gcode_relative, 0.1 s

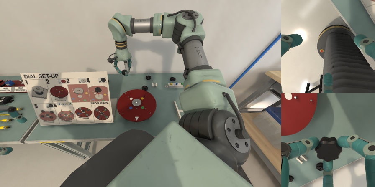R 528 -308 197, 1 0 -100, 97 -25 1, 37, tips 0 -26 146, 23 13 146, -24 14 146. L 432 198 240, 0 0 -100, 64 -77 0, 94, tips 0 55 147, 48 -27 147, -48 -27 146. Base. Camera 86 -53 537, 51 -45 -73, -66 -75 0

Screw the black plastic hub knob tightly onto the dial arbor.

T1 G91 G1 X-24.5 Y6.2 Z-3.8 A0.0 B0.2 C5.3 S22.9
T2 G91 G1 X-0.1 Y-0.4 Z0.1 A0.0 B0.0 C0.0 S94.2
